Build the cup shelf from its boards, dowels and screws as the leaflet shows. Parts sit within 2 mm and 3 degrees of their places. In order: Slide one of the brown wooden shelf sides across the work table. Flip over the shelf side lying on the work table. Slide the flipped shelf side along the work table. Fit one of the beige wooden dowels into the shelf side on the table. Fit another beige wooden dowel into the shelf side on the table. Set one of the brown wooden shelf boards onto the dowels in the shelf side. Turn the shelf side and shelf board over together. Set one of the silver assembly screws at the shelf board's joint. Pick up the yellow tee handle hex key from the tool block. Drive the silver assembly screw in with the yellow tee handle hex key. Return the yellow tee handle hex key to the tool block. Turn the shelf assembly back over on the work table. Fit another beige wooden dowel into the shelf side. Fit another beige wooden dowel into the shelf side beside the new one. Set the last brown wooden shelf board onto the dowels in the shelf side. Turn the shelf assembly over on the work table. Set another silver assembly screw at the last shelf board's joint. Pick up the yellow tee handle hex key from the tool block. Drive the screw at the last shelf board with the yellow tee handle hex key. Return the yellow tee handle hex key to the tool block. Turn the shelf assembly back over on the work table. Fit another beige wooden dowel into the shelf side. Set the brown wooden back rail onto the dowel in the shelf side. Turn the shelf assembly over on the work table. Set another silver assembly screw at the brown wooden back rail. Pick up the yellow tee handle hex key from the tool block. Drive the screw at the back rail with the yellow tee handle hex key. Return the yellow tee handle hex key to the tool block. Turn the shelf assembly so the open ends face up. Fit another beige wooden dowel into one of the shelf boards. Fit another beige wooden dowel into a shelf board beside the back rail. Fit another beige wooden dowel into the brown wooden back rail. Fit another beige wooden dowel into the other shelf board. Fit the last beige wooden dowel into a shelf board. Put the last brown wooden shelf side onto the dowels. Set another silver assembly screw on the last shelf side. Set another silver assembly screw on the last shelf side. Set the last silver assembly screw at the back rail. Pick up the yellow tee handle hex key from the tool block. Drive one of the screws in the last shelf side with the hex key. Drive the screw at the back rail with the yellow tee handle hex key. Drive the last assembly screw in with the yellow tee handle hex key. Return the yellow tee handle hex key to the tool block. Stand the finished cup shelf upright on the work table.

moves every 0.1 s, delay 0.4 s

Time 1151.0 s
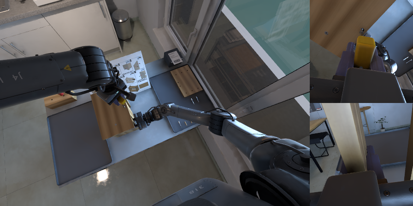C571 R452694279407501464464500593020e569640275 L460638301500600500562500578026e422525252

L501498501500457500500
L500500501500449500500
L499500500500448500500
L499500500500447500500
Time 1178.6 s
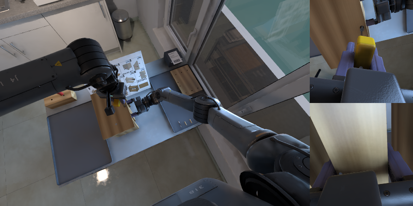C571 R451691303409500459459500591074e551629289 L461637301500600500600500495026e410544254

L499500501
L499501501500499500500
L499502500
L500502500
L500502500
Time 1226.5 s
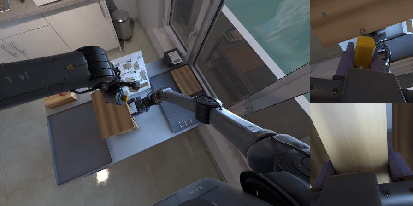C571 R451693303407500463463500593074e552631286 L461641302500600500508500600026e418531254

L500500501500448501500
L500501500500447500500
L499500501500447500500
L499500500500448501500e495510500
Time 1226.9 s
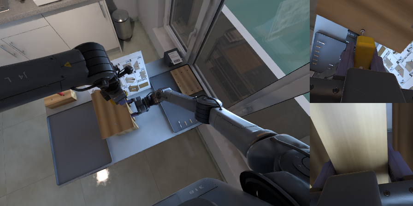C571 R451693303407500463463500593074e552631286 L461641302500600499433501574026e414537255

L499501500500448501500e498506500
L499500500500447501500e499500500
L499500500500447500500
L499500499500448500500e499499499
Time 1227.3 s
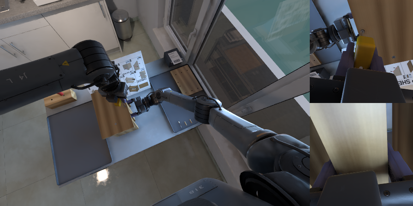C571 R451691304408500461461500592074e553629289 L461640304500600499400500500026e412543256

L499501498500448500500e500498499
L500499499500447501500e500498499
L500500499500447500500e500500500
L499500499500447500500e499501500
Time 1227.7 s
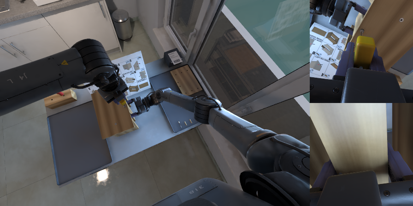C571 R451692304408500461461500592074e552629289 L461640304500600499431500427026e411545256

L499500499500447500500e500499500
L500500499500448500500
L501500499500448500500e501499500
L500500499499447500500e502498500
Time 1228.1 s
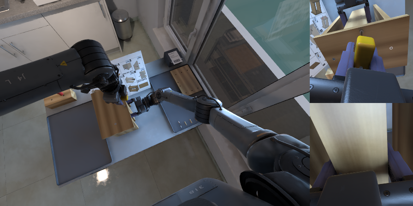C571 R451693303407500463463500593074e552631286 L460641302500600500503500400026e410545255

L500499500500447500500e501499500
L500500499500451500500e500499500
L500500499500470500500
L500500500500490500500
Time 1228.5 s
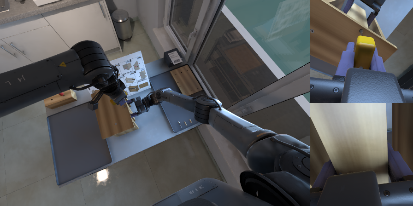C571 R451691304408500461461500592074e553629289 L461640303500600500576500435026e411544255

L500500500
hold
L500500500500499500500
L499500500500497500500
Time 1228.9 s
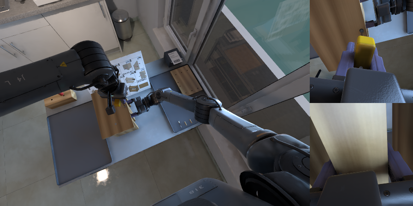C571 R451691304408500461461500592074e553629289 L461640303500600500600500496026e411544255

L499500500500495500500
L499502500
L499503500
L500503500
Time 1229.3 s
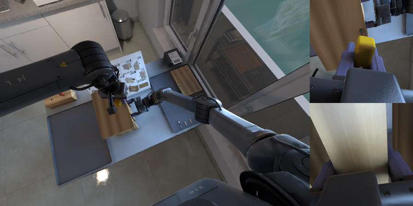C571 R451691304408500461461500592074e553629289 L461640303500600500600500498026e411544255

L500503500
L500504500
L499502500
hold
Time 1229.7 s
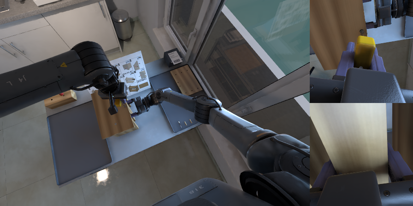C571 R451691304408500461461500592074e553629289 L461641303500600500600500503026e411545255

hold
L499505499
L499507499500503501500
L499507499500521501500e504496501
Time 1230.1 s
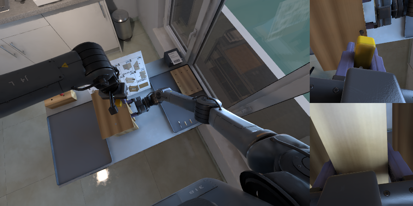C571 R451691304408500461461500592074e553629289 L461641303501600500600499503026e411546256

L498507499500540500500
L499507499501550500500
L500507499501552500500e507490501
L500507499500540501500
L500507499500527501500
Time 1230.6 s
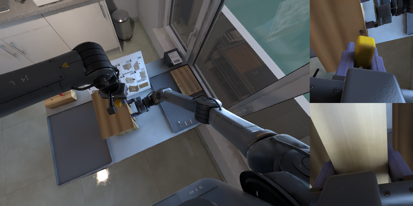C571 R451691304408500461461500592074e553630289 L461641303501600499599499490026e412545256

L500507499501522500500
L499507499501521500500
L500507499500521500500
L500507499500521500500
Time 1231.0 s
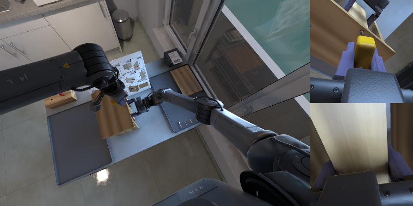C571 R451693303406500465465500594074e553632286 L460643302500600499573499432026e412542256

L500507499501521501500e505496502
L500507499501521501500
L500507500500521500500
L500507500500521500500
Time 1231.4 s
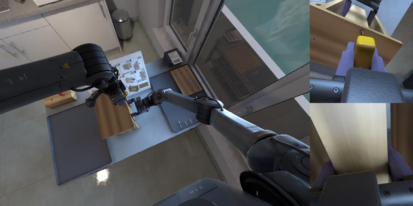C571 R451693303406500465465500594074e553632286 L459643302501600499553499415026e413540255

L500507499501521500500
L500507499501524500500
L500507500501535500500e509492501
L500507500501548500500
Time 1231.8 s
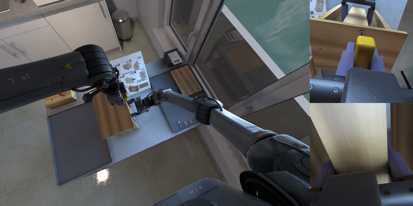C571 R451692304407500463463500593074e554630288 L460642304501600499531498405026e416537256

L501507500501554500500
L501507500501554500500
L501507500501554500500e506498502
L501507499501555500500e500505502
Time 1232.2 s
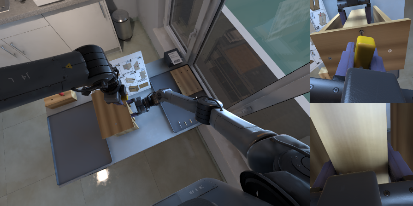C571 R451691304407500463463500593074e554630288 L460642304501600498496498400026e418534255

L502507499502555500500
L502507499501555499500e501502502
L501507499501555499500
L501507499501554499500e500503501
